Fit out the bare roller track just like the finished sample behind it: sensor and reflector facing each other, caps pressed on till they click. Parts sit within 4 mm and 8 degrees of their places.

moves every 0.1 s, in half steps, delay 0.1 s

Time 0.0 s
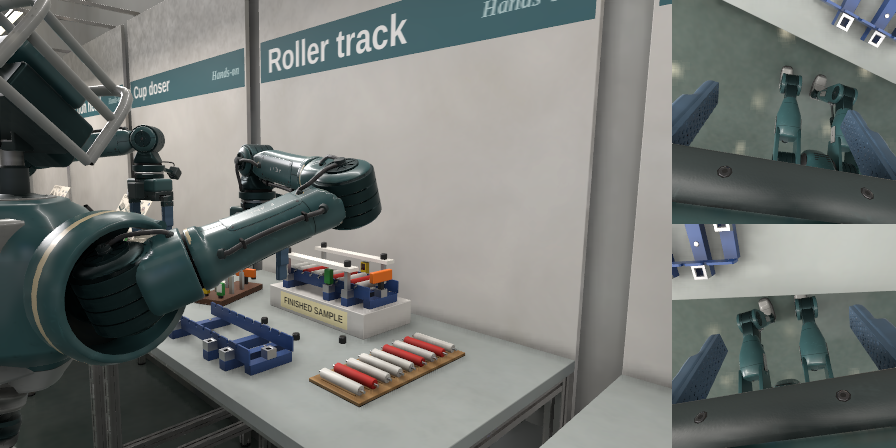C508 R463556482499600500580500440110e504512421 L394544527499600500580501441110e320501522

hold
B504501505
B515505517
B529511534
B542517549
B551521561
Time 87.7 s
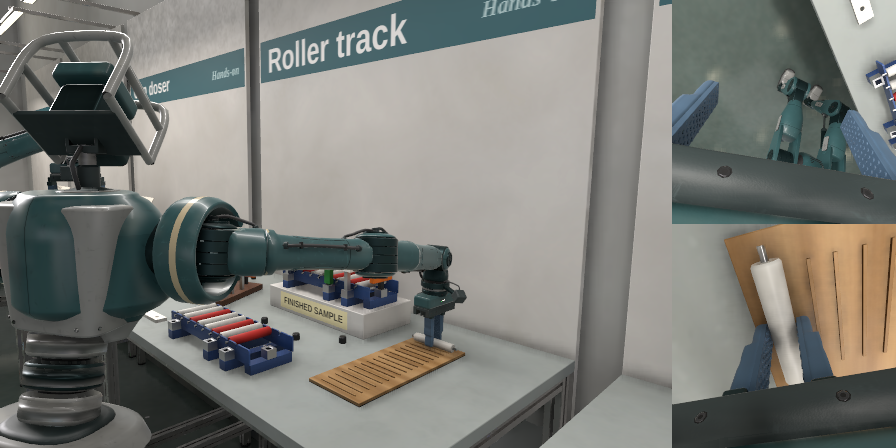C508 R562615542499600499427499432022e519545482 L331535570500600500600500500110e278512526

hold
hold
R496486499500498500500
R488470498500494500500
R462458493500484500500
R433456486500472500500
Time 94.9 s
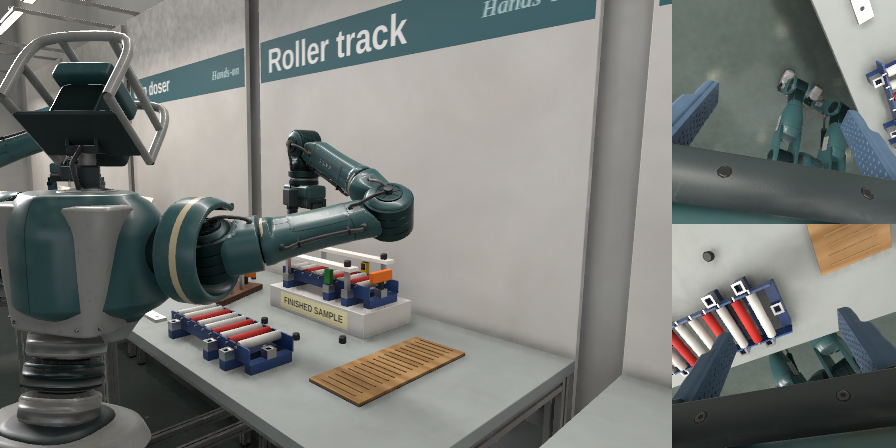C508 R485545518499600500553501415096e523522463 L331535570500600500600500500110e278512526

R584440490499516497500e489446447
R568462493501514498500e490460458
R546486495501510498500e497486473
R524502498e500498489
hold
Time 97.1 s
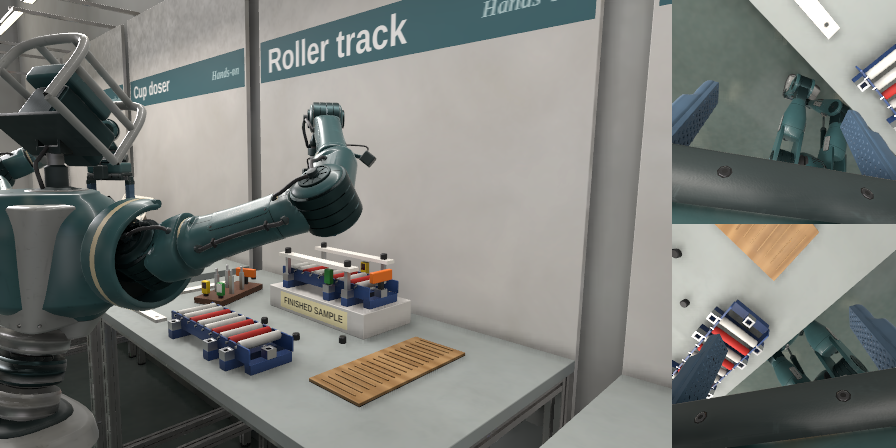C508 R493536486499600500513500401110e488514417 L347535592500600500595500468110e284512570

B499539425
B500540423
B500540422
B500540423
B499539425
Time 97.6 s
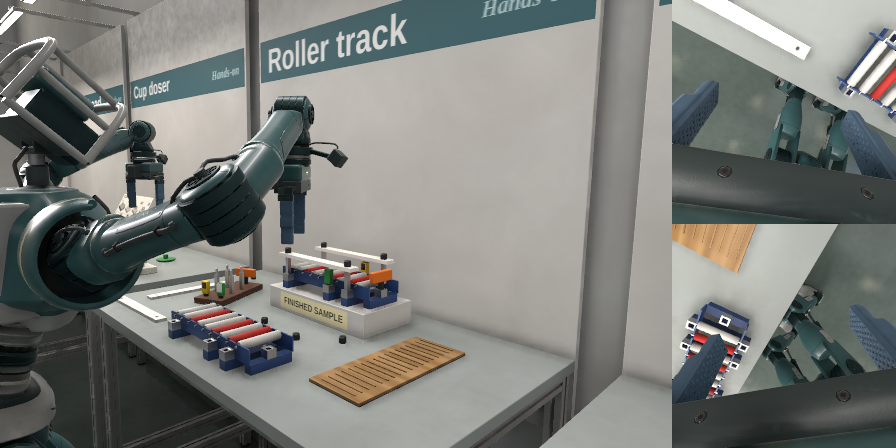C508 R480536466499600500488500401110e461514402 L365535604500600500584500445110e296512596

B499538427
B499536430
B500534434
B499531439
B499529445
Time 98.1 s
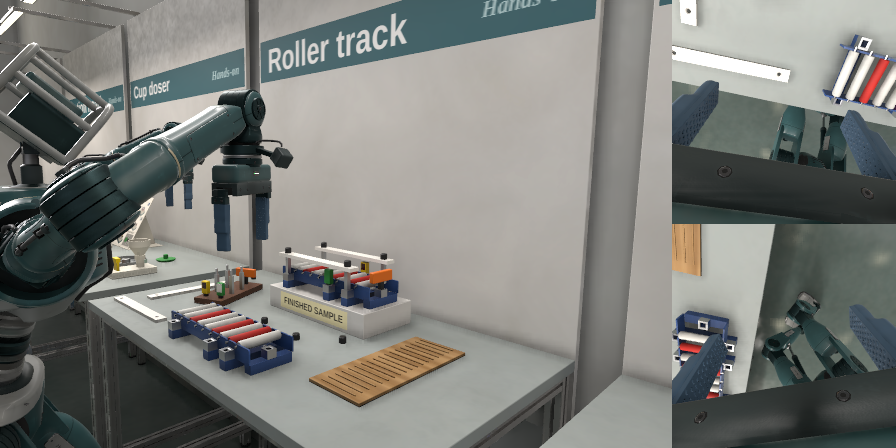C508 R460536449499600500462500407110e426514392 L385535612500600500567500426110e317512622

B499526451
B499522457
B499518464
B499515472
B499511480
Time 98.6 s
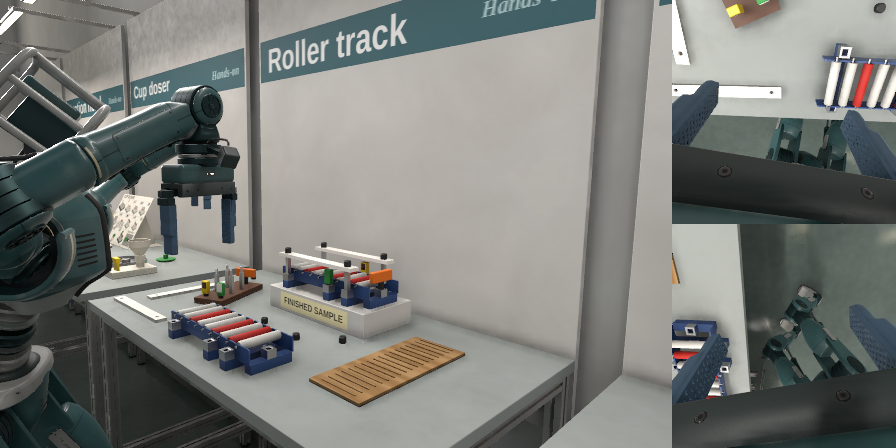C508 R446536441499600500447500415110e402514390 L400535615500600500553500415110e334512636

B500506488
hold
hold
hold
hold
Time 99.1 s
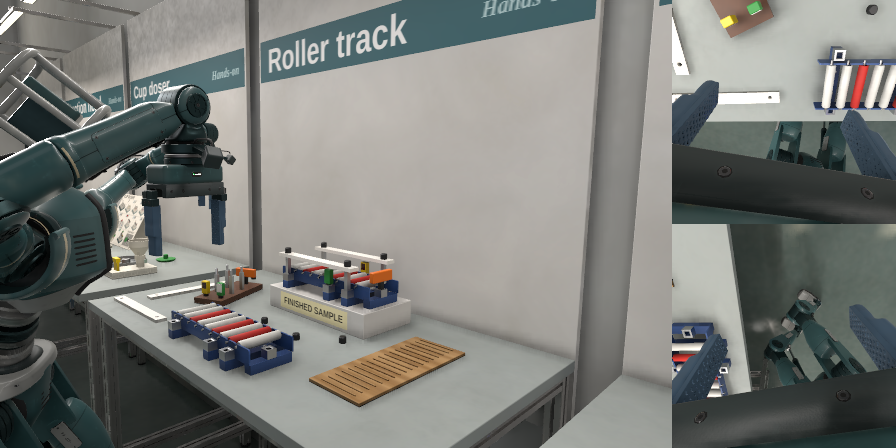C508 R442536439499600500444500417110e397514390 L403535615500600500550500413110e339512639

hold
hold
hold
L502502501
L506504502501498498500
L513506505504498495500
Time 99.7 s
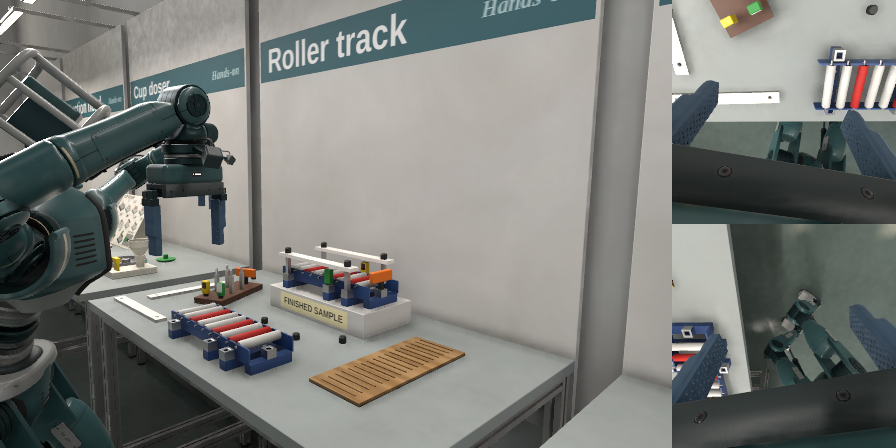C508 R442536439499600500444500417110e397514391 L403536615500600500550500413110e339512639

L518510509507496492500
L524514511508496490500
L529516515508494488500
L536518517510494484500
L542520519512494483500
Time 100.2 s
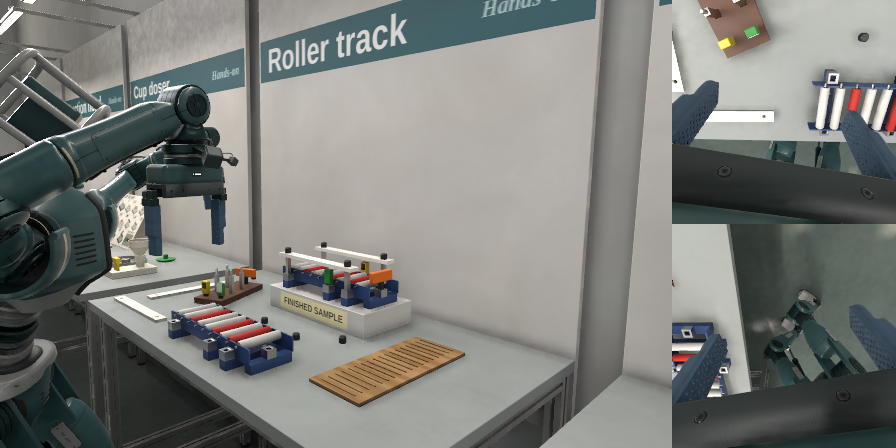C508 R442536439499600500444500417110e397514391 L409539618508599507553501415110e339512639

L548520521516494480500
L551520523517496476500
L555520524518496474500
L558518527518498473500e502504501
L563516525522502469500e502502501
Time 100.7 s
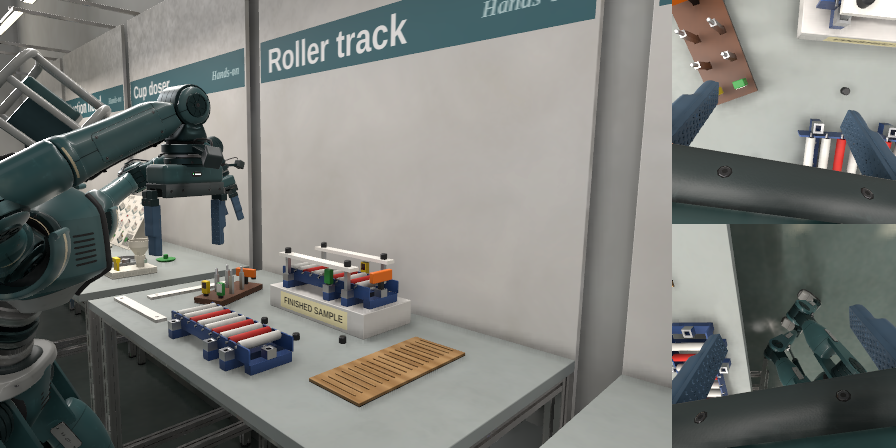C508 R442536439499600500444500417110e397514391 L424545624529593522557502418110e341514640

L566512524522504468500
L568508518523508466500
L569504514524512464500
L568502505525516465500
L564498500527520465500
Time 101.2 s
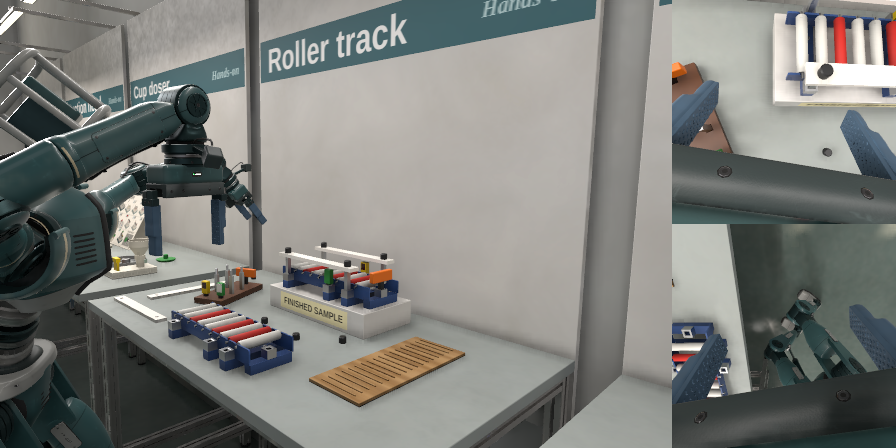C508 R442536439499600500444500417110e397514390 L440546628555576535552502415110e342516640

L560494494529524466500e501510503
L550490492530524468500e497510503
L537488492534522472500e494512504
L525488494537520475500e492516506
L516484497538518477500e490514505
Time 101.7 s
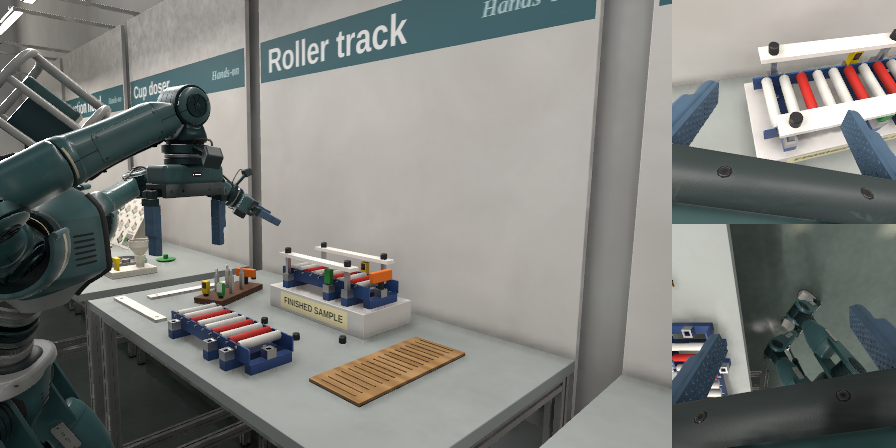C508 R442536439499600500444500417110e397514391 L454544626581544538535517408110e343520641

L509482499540514478500e487516506
L504478495542514479500e488514504
L500476489542514477500e485516505
L495472479542516477500e486514503
L493474468542518477500e486512503
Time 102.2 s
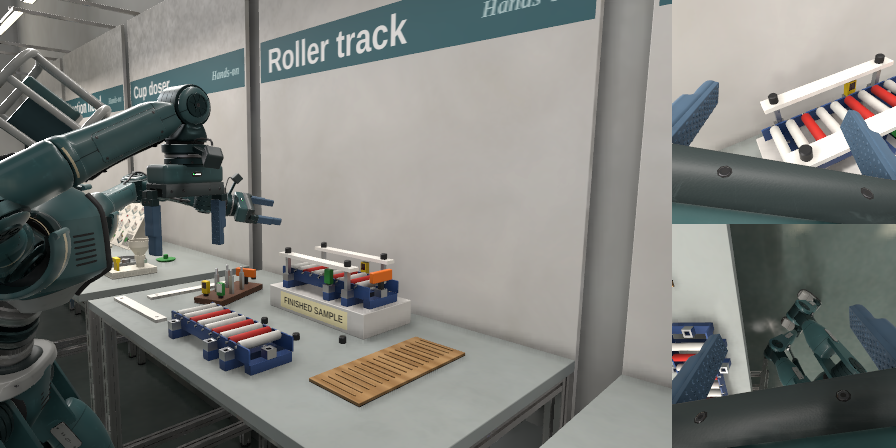C508 R442536439499600500444500417110e397514390 L454539624592512537528543415110e340524642

L491470459542520477500e486514503
L490470445542526477500e486518503
L493470430544534478500e486514503
L501472413544546484500e489506500
L513478411544552495500e492500499
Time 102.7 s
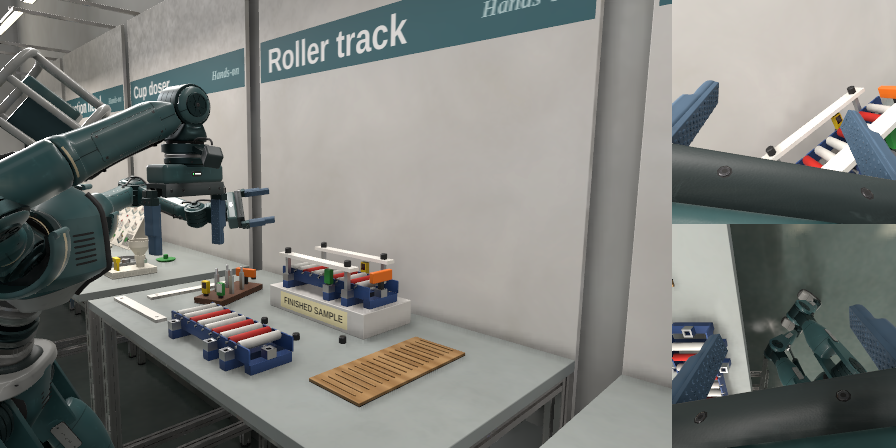C508 R442536439499600500444500417110e397514390 L453532610598485514521566428110e337526643

L515490423541550504500e494498500
L512504438539546510500e496498501
L507516451539542516500e498496499
L501526462539538521500e496492499
L493532472541536523500e496492499
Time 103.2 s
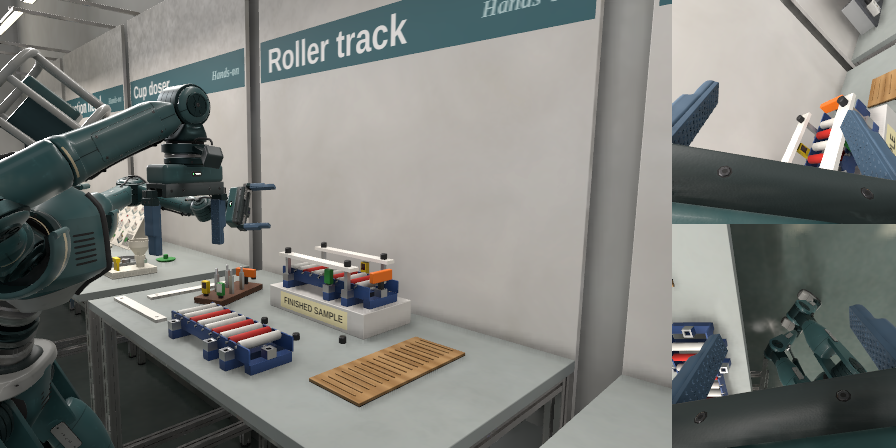C508 R442536439499600500444500417110e397514390 L455533592594498466486590458110e335525643

L487540483540532525500e496492499
L482544496539528527500e496488499
L478548507539524529500e501492498
L475548517538522531500e501490498
L471548528537518532500e501490498
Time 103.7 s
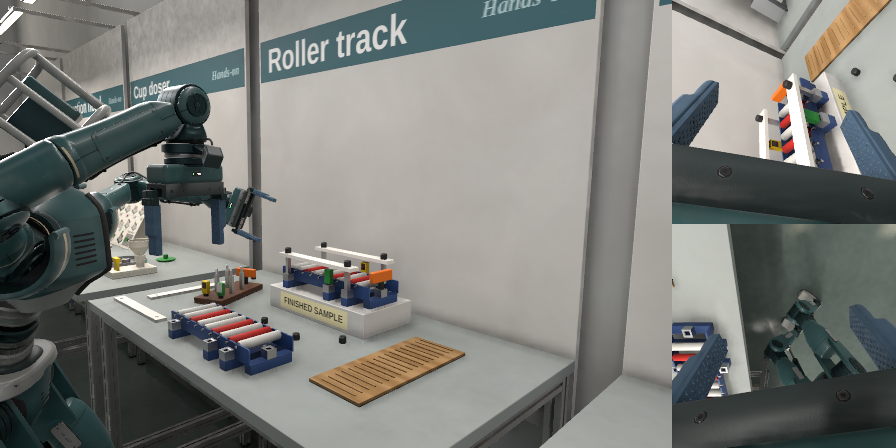C508 R442536439499600500444500417110e397514391 L451543591581531450461592494110e335523642

L468544537537516534500e503486497
L463540544534512536500e501490498
L459536549532510535500
L455532554530508534500
L454526558528506534500
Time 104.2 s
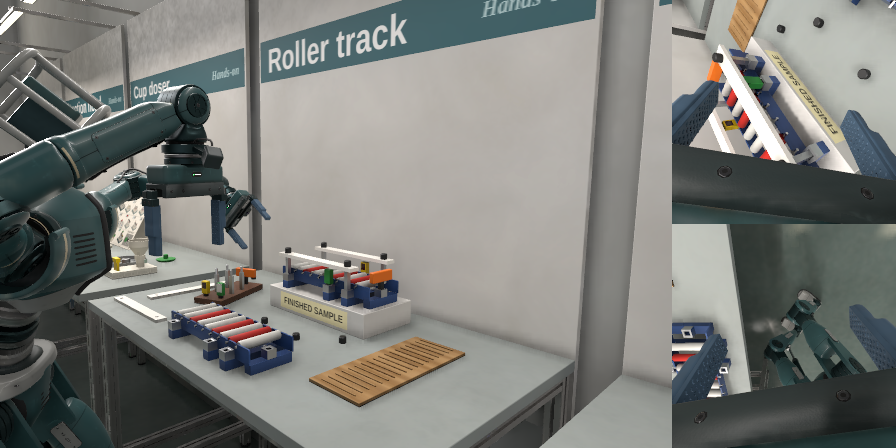C508 R442536439499600500444500417110e397514390 L442554602560567457437573527110e335521642

L451520561528502534500
L451514561526502533500
L449510558525500532500
L451504555521498531500
L449500552520496528500
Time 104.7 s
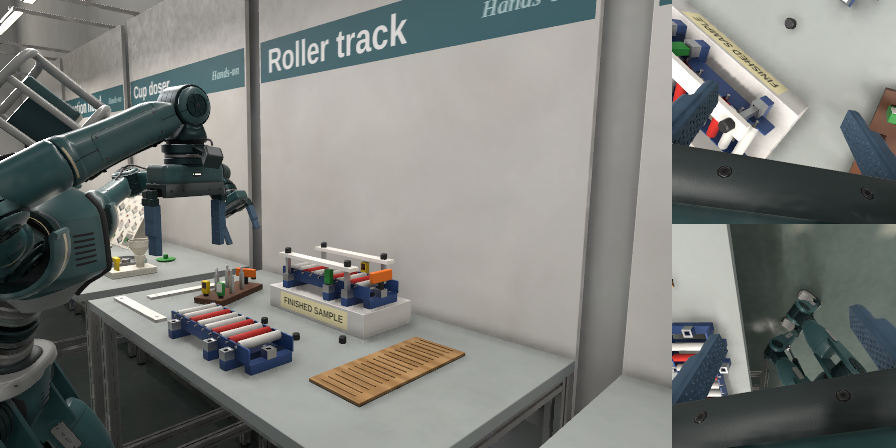C508 R442536439499600500444500417110e397514390 L428558620535591477419541542110e334518641

L453496549518496528500e504498499
L454494545516496527500e503496499
L455494541515496524500e503496499
L459490536513496522500
L463490531510496519500
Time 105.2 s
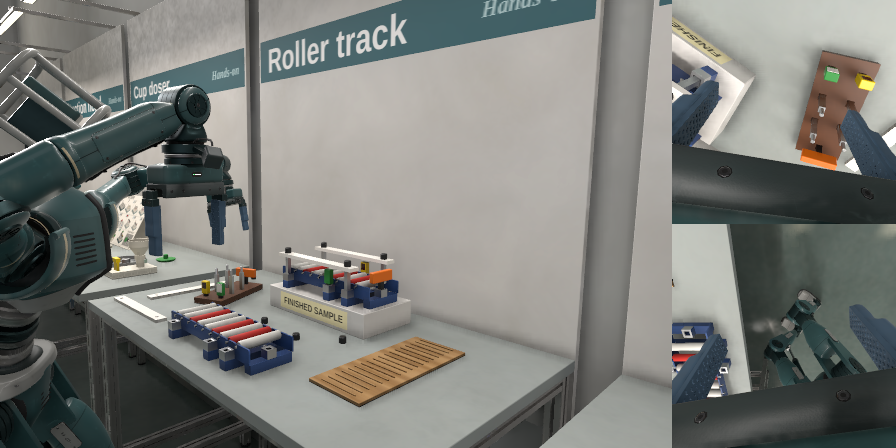C508 R442536439499600500444500417110e397514391 L417556631516598491412518544110e334517641

L466490528509496516500
L470490523507496515500
L474490518506496513500
L480492514505498510500
L485494512504498508500
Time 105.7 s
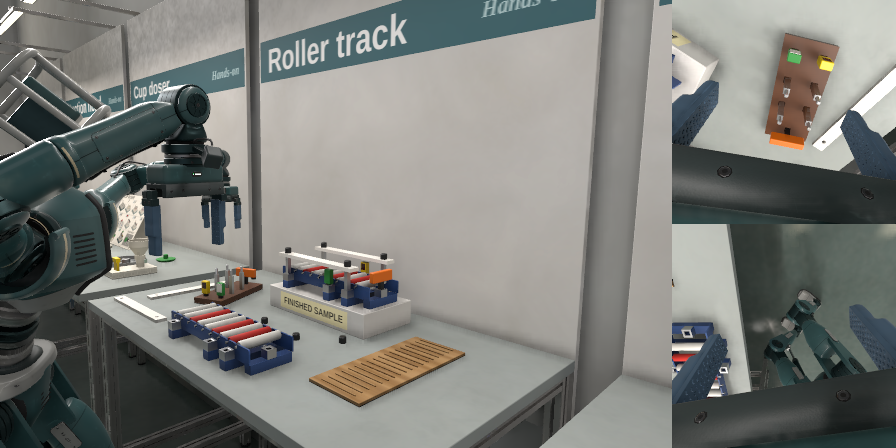C508 R442536439499600500444500417110e397514391 L409553637503600498409504541110e334516641

L491496507502498505500
hold
hold
hold
L498516499500500500460e501516504
L498538499502500501460e499530508
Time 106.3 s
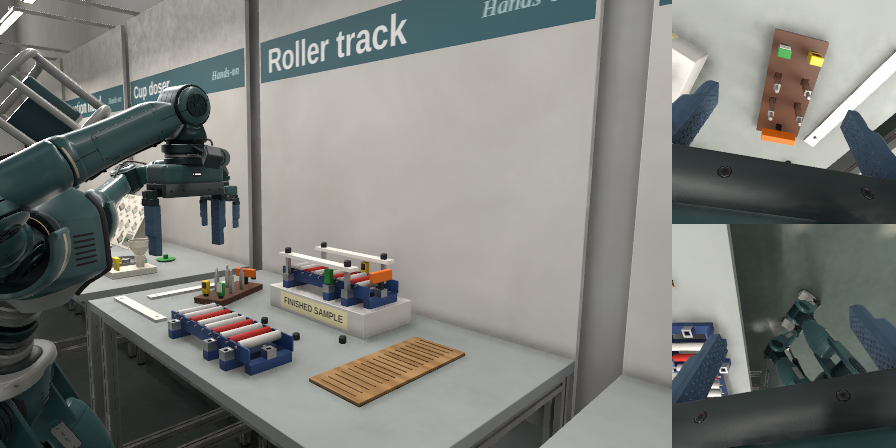C508 R442536439499600500444500417110e397514391 L408553638500600500408500540110e334516640

L498570499501500503460e498548512
L498592499500500500460e493558512
L497608501500500500460e492556510
L497610501500500500461
L500610500
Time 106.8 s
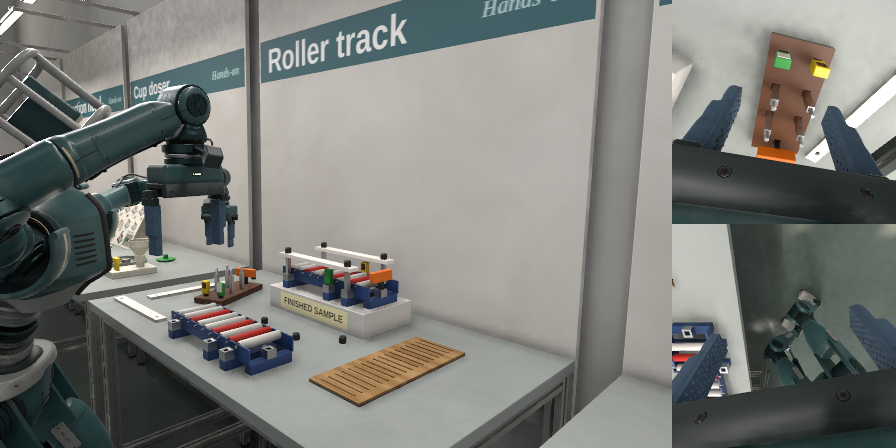C508 R442536439499600500444500417110e397514391 L407571638499600500408499540068e333527643

L500602500
L497578501
L497552501
L500524500
hold
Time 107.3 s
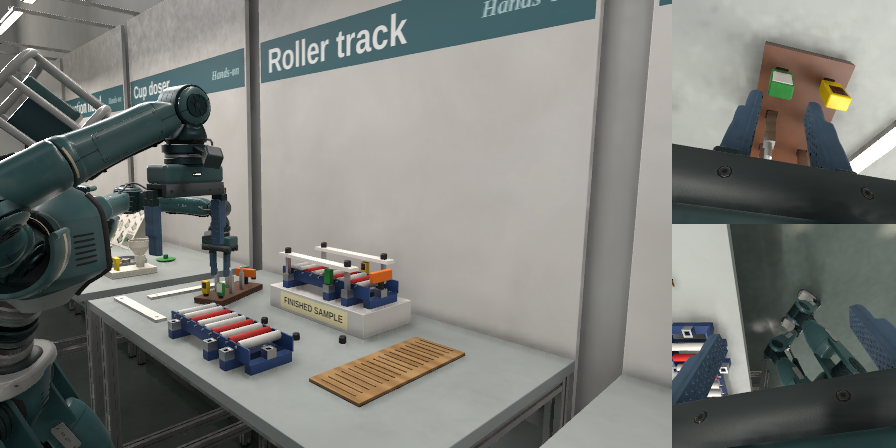C508 R442536439499600500444500417110e397514391 L407594638499600500409499540038e333532644

hold
hold
L500500500
L500504500
L501518496501500498500
L502532494
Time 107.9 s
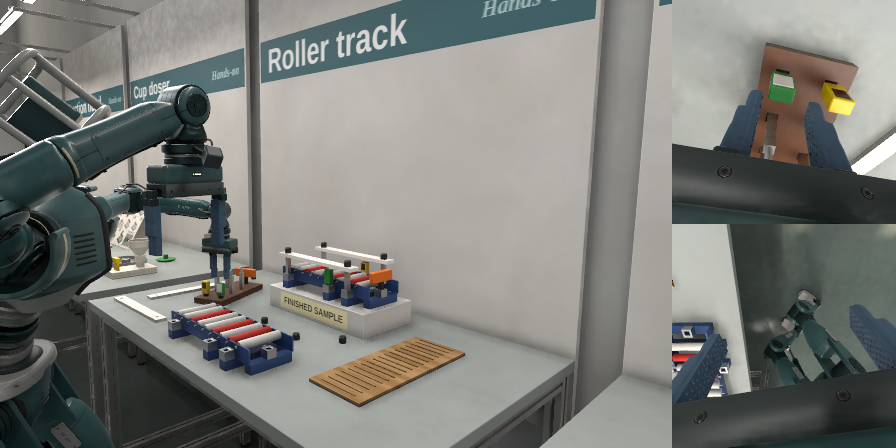C508 R442536439499600500444500417110e397514391 L407596638500600500409500540038e333533644

L501540496501500498500e501514503
L501538498e504516501
L500526500e502510501
hold
L500500500
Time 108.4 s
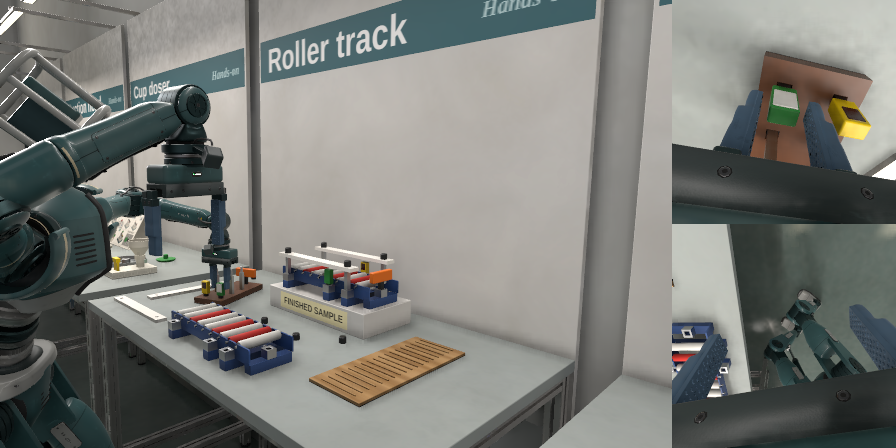C508 R442536439499600500444500417110e397514391 L408604637501600500408501540038e333535644

L500500500500500500462
hold
hold
hold
hold
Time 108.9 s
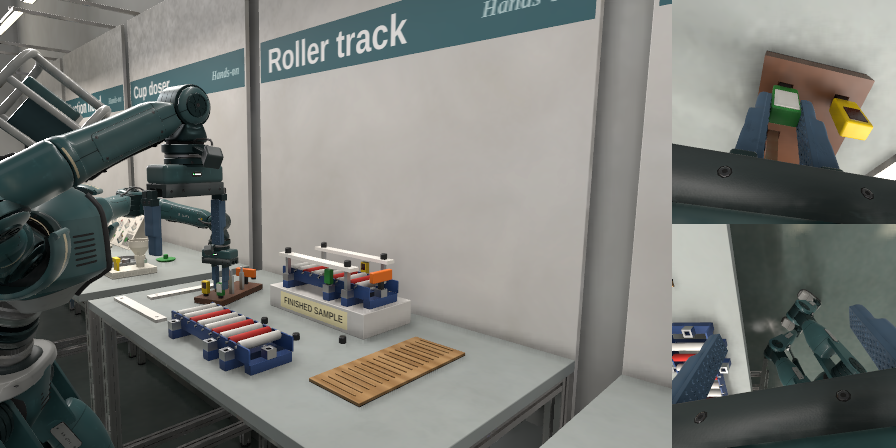C508 R442536439499600500444500417110e397514391 L408604637501600500408501540023e333535644

hold
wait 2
L500482500
L501462498500502500500
L501436492500506500500
L502424484500514500500
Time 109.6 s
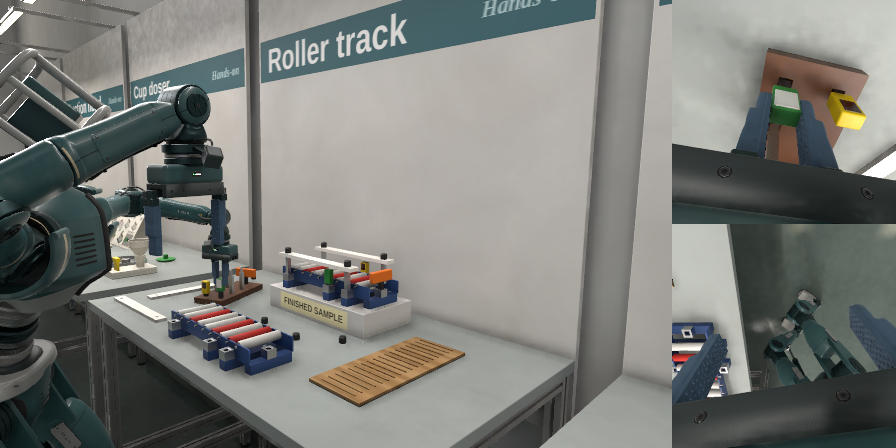C508 R442536439499600500444500417110e397514391 L408597637501600500409501542023e332534644

L506440472500526500500
L507470462499536502500
L509490457499540502500
L510496455500540500500
L507498456500540500500
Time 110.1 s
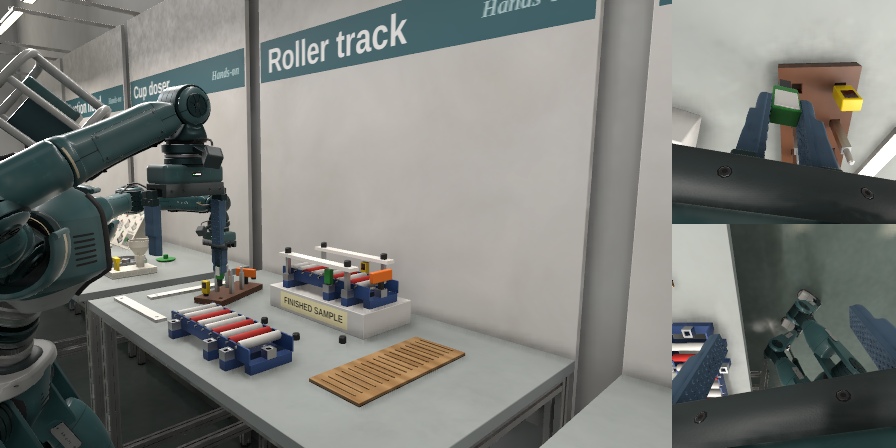C508 R442536439499600500444500417110e397514391 L410588627501600500426500567023e335532644

L507496456500540500500
L509496457498540499500
L509496457498540499500
L507496456500540500500
L507496456500540500500e525484496
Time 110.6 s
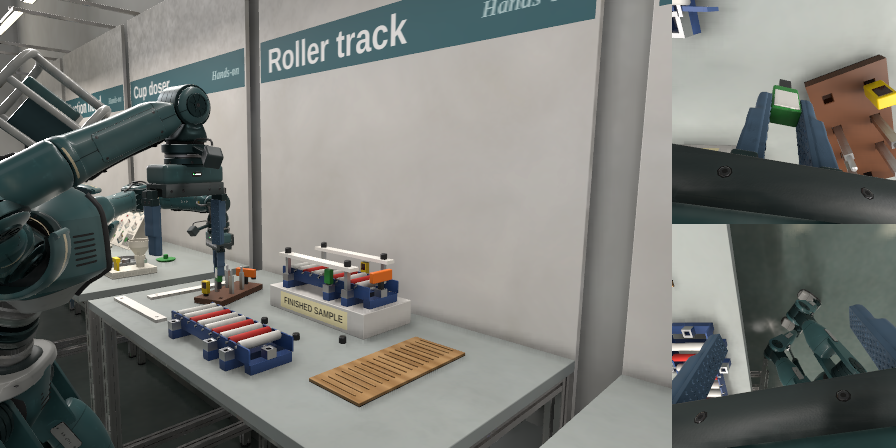C508 R442536439499600500444500417110e397514391 L411587616501600500455500589023e340530643

L510496455500542500500
L509496457500542500500
L507498456500540500500
L507496456500540500500
L509496457500540500500
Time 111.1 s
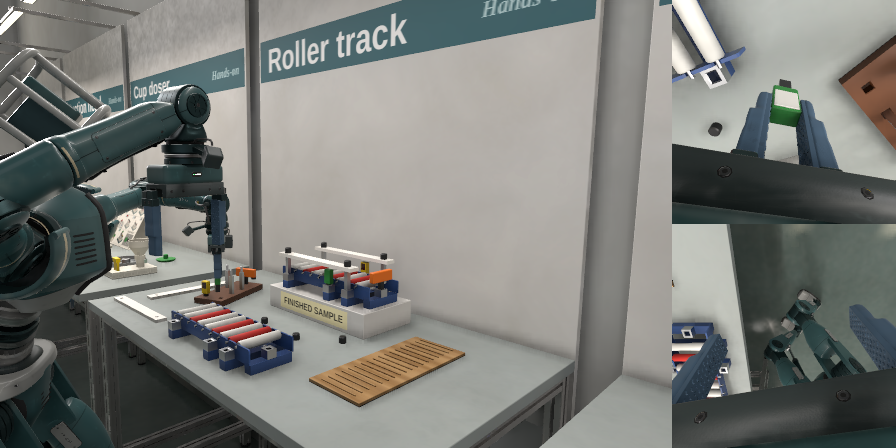C508 R442536439499600500444500417110e397514390 L413586604501600501490499600023e348527642

L510496455498540499500
L508496454498540499500
L507496456500540500500e531486490
L507496456500540500500e534482487
L509496457500540500500
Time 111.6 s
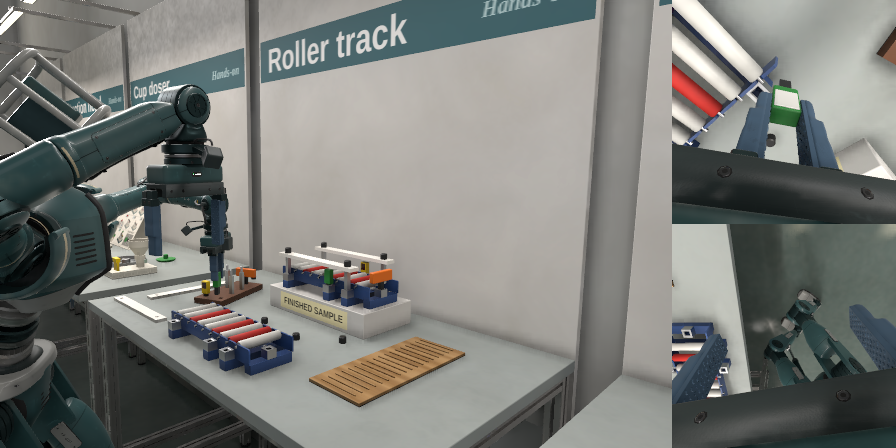C508 R442536439499600500444500417110e397514390 L415586593501600500527500596023e356524639

L509496457500542500500
L507496456500542500500
L507496456499540502500
L507496456500540500500
L509496457500540500500
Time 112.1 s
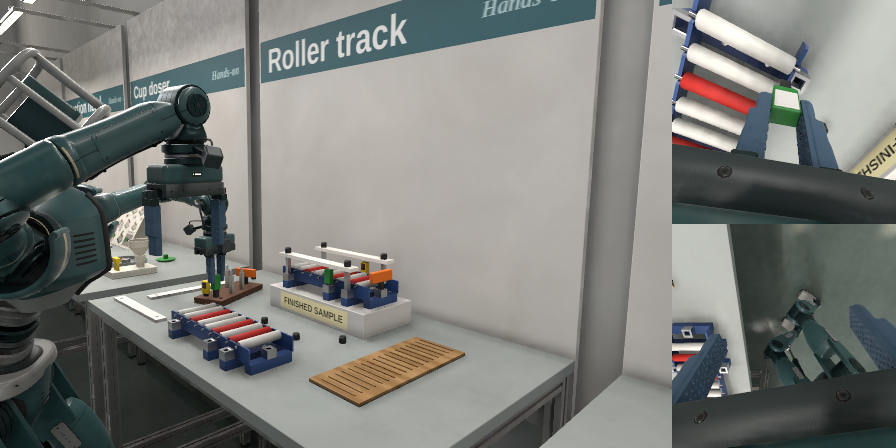C508 R442536439499600500444500417110e397514390 L417585582500600500557500582023e363522636

L509496457498540499500
L509496457498540499500
L507496456500540500500e537488475
L507496456500540500500e535484474
L509496457500540500500e535490474
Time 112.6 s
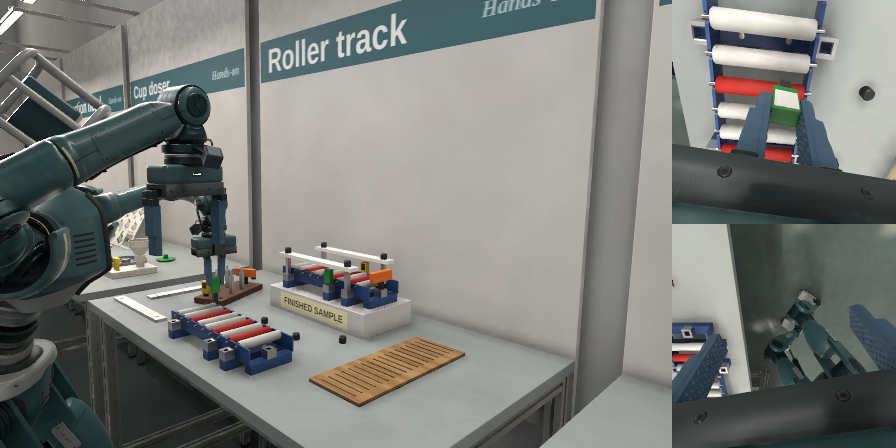C508 R442536439499600500444500417110e397514391 L419584570500600500585500553023e374519630

L509496457500540500500
L507498456500540500500
L507496456500540500500
L507496456498540499500
L510496455498540499500
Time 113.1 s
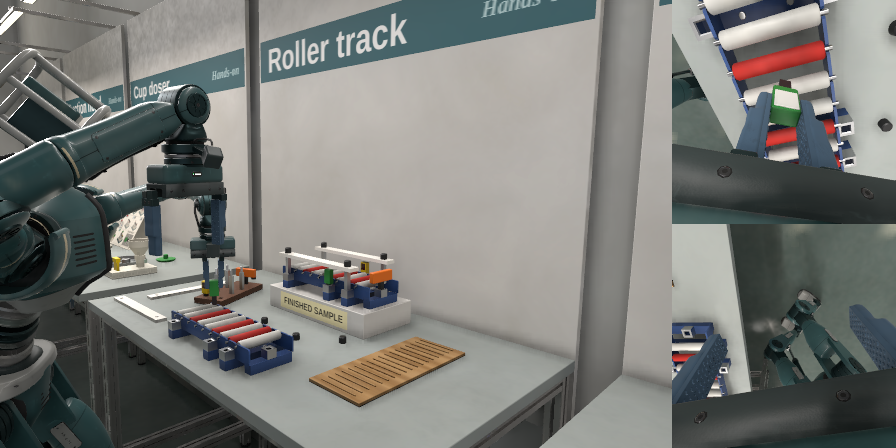C508 R442536439499600500444500417110e397514391 L421583559500600501597500522023e382518624

L507498456500540500500
L507496456500542500500
L507496456500542500500
L509496457500540500500
L509496457500540500500e527492465
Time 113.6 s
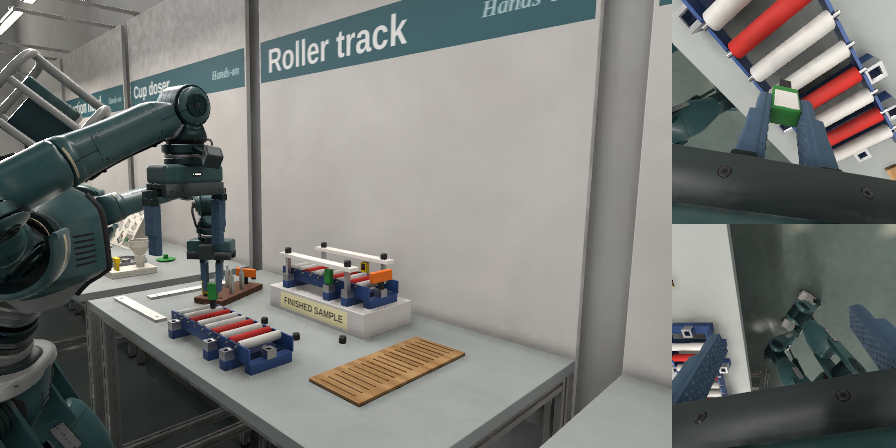C508 R442536439499600500444500417110e397514391 L423582547500600500598500482023e392518615

L507496456500540500500
L507496456500540500500
L507496456500540500500
L509496457500540500500
L509496457500540500500
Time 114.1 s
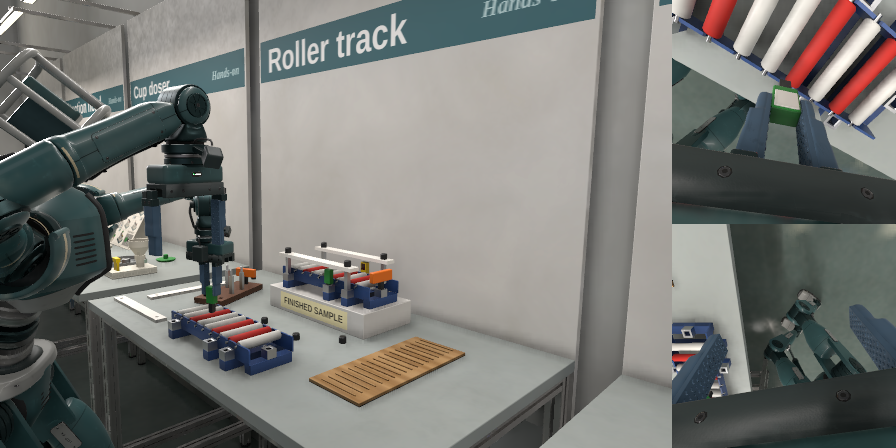C508 R442536439499600500444500417110e397514391 L425581535500600501585500448023e398518605

L509502457500540500500
L507524462498534499500
L504546470498526499500
L502554484500516500500
L502544494
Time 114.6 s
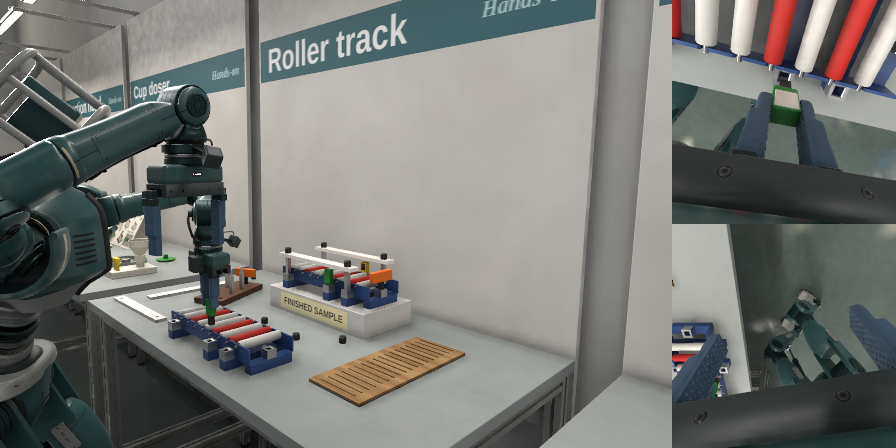C508 R442536439499600500444500417110e397514391 L426588526500600500568500427023e404523598

L500526500
hold
hold
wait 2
L498502499
L496506501
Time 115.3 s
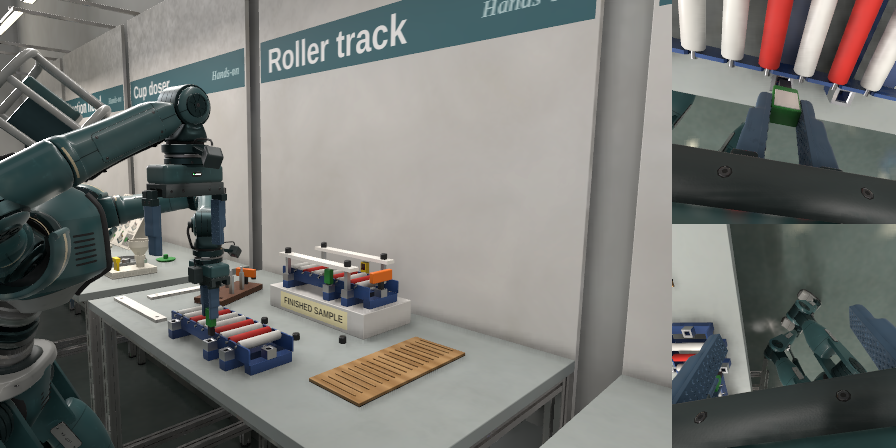C508 R442536439499600500444500417110e397514391 L426591526500600500568500426023e404525598

L496510501497500501500
L498512499
L498512499
L500510500
L500510500
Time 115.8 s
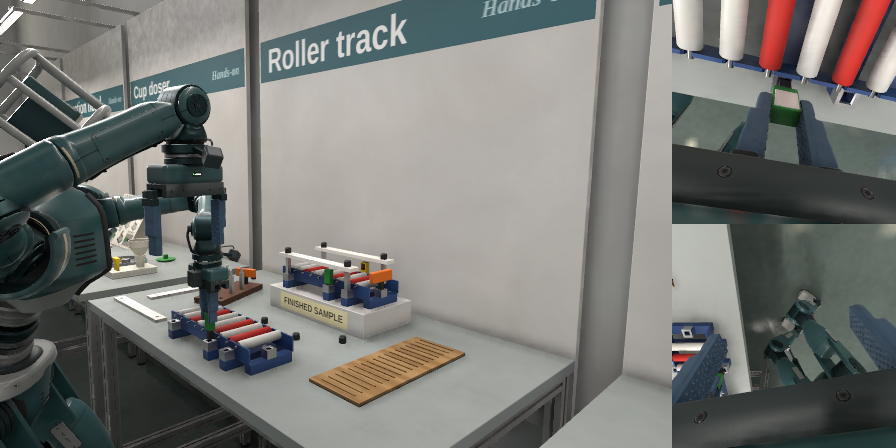C508 R442536439499600500444500417110e397514391 L425594526500600499568499426023e404526598

L500510500
L500512500
L500512500
L500512500
L500510500
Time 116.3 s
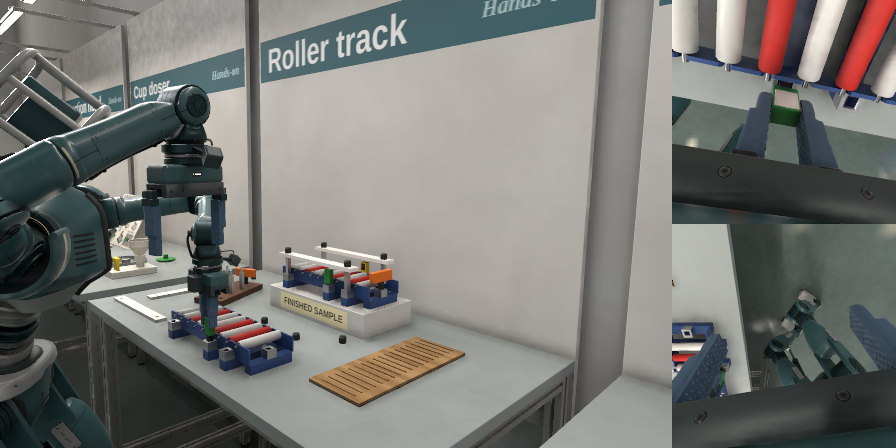C508 R442536439499600500444500417110e397514390 L425597526500600499568500426023e405528598

L500510500
L500510500
L500510500
L500510500
hold
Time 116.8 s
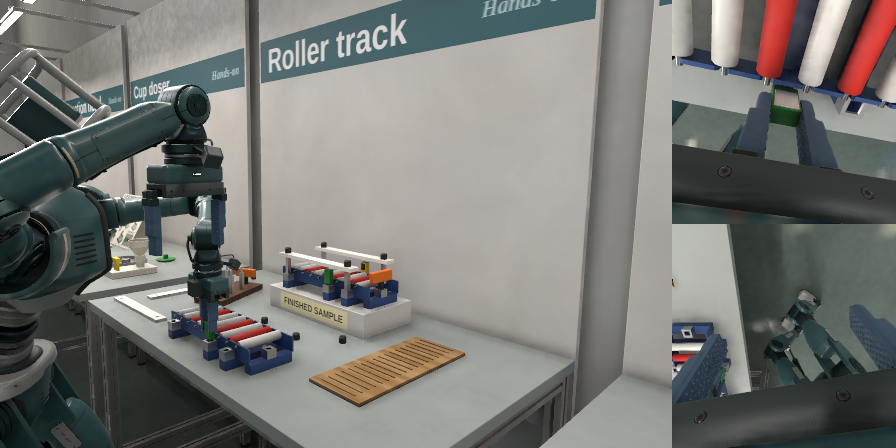C508 R442536439499600500444500417110e397514391 L425600526500600499568499426023e405529598

hold
L500500500
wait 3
L500500500500500500510
L500500500500500500509
hold
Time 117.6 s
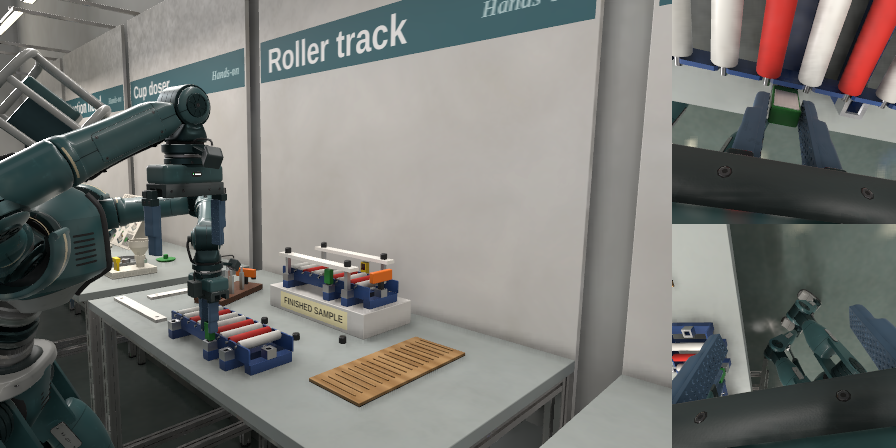C508 R442536439499600500444500417110e397514390 L425600526500600499568499426031e405529598

hold
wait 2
L500484500
L500462500
L501430503500498500500
L499412510
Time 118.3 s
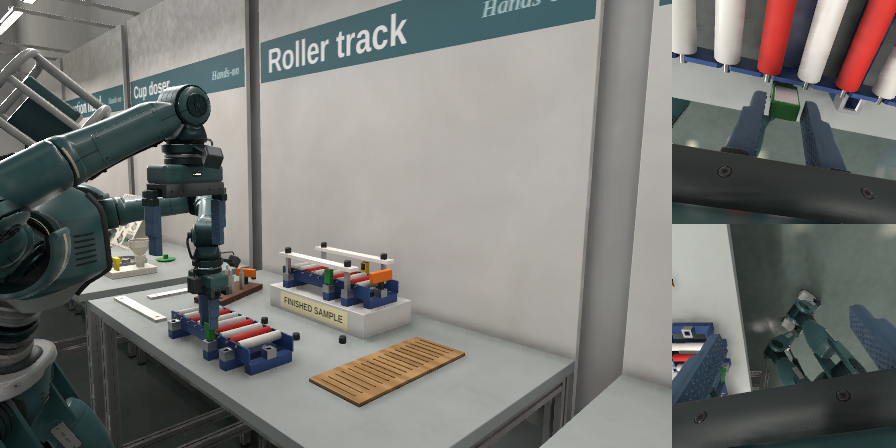C508 R442536439499600500444500417110e397514391 L425596526500600499568500426032e404527598

L488424545500496500500
L477456583502492501506
L470486606502490501500
L469502610500488500500e429502591
L468510612500488500500e420506588
